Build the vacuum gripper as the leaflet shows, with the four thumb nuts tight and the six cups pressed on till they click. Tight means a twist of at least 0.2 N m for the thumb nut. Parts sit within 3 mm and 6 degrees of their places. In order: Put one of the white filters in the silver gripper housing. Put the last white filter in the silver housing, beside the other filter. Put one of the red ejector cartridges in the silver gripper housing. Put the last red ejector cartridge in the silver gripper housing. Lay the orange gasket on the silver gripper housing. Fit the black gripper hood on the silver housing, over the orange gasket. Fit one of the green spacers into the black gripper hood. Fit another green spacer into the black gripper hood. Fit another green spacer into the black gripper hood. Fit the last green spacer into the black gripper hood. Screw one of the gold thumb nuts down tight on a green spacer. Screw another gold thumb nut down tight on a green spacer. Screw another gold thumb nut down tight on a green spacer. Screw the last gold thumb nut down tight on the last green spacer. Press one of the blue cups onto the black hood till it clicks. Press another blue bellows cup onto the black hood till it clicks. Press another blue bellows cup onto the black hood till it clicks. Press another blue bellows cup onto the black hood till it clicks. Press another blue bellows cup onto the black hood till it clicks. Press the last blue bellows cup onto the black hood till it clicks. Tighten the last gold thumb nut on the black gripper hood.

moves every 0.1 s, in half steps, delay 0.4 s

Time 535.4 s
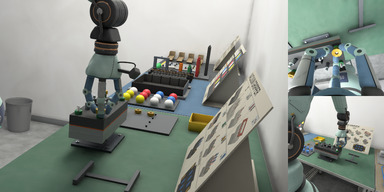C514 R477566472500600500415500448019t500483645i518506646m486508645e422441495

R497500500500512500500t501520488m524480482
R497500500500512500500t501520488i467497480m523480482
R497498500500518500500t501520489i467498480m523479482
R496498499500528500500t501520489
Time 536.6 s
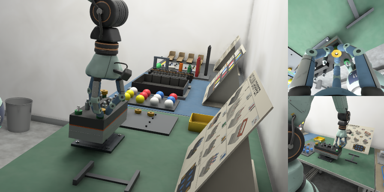C514 R478566472500600501402500481018t500485645i516503645m486513646e422441495

Rt502518490m519470481
Rt502518490
R499500502t502518490
Rt502518490m519469480
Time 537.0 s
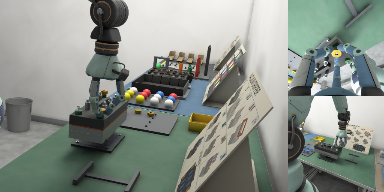C514 R478566471500600500401500488018t500485645i516504645m486513646e422441495

Rt501516492i469498483m521475482
Rt501507497i487499494m509491495
R499500502498504499500t500499500i500501500m499500500
Rt500497500i502502500m497501500
Rt500496500i503504500m495501500
Rt500493500i505507500m493500500
Rt500493501i505508501
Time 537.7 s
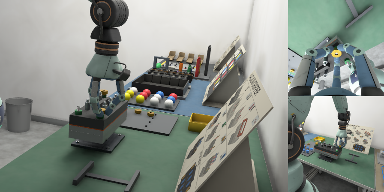C514 R478566472500600501401500485019t500484645i517503645m485514646e422442495

Ri503507501m497499501
R500498500i500504501
R500488500
R500476500500498500500t500498500i500501500m499500500
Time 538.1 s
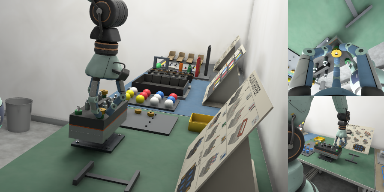C514 R478566472500600500401500487030t500478645i521508645m480514646e422441495

R503462508500490500500
R508452521500476500500
R519460546500450500500
R527478572500422500500
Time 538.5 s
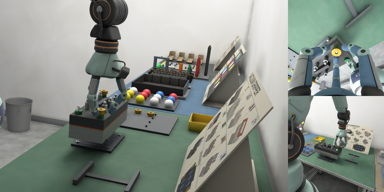C514 R478564472500600500401500487036t500475646i523513647m478514647e421441495

R532494584500408500500
R533500587502404501500
R533504587502402501500
R534510588503402500500
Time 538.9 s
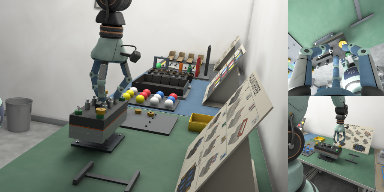C514 R481556479501600500409500459038t500473646i523514646m477514647e417438499

R534512588503404500500
R533514590501402498500
R533516587501404498500
R533518587503402500500
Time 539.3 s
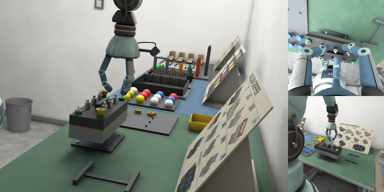C514 R488556498500600499460499408038t500473646i523514646m477514647e420439505

R533520587503404500500
R533522587503404500500
R533524587503402500500
R533526587501402498500
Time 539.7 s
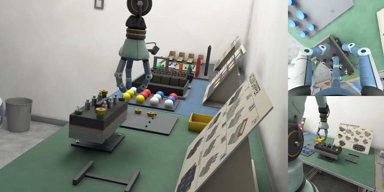C514 R495559518500600499533499406038t500473646i523514646m477514647e426443512

R533530587501404498500
R531532586502404501500
R532538584503406500500
R532542581501410498500
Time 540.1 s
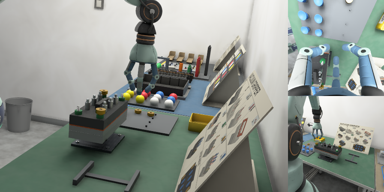C514 R502563535500600500584500445038t500473646i523514646m477514647e434450520

R526544571501422498500
R521546561501434498500
R515546540501454498500
R509544524501472498500
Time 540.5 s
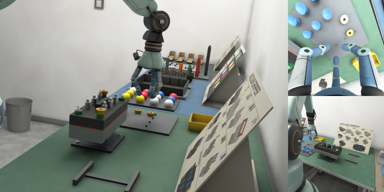C514 R510572556499600500597501524038t500473646i523514646m477514647e441460530

R504536511501486498500
R500526503
R500516500
R500510500
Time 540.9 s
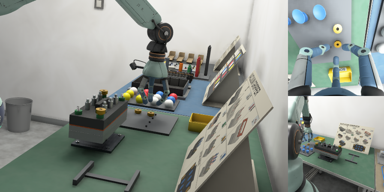C514 R514582568500600500578501563038t500473646i523514646m477514647e447472538

hold
hold
hold
R500508497
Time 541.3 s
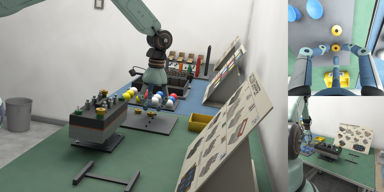C514 R514587569500600500575500566038t500473646i523514646m477514647e449476539

R501518496t500504500i496498500m504497500
R503522497
R501520498i496498501m504497500
R500514500t500504500i496497500m505497499
R500510500i496497500m505497500
